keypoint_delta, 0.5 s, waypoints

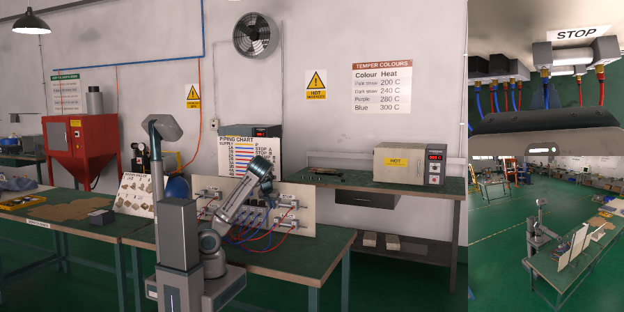R 198 627 2115, 25 87 42, 87 0 -50, 9. Base. Camera 1625, 0 16 99, 100 3 0

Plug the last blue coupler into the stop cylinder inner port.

R503500505506498500498498504 B500500500
